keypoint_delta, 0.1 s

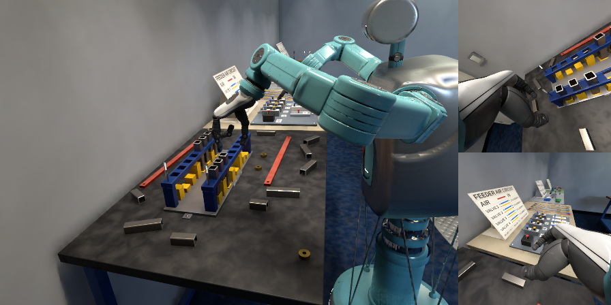R 213 304 1328, -60 77 21, 33 0 94, 28, tips 15 17 124, 15 76 125, 7 44 74. L -19 279 723, 0 100 0, 100 0 5, 28, tips 15 -17 125, 15 -76 126, 6 -44 74. Base. Camera 502, -3 39 92, 100 8 0

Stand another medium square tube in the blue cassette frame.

R500534500502501505499501496t500500500i501500500m500500500 L500500500t500501500i500500500m500500500
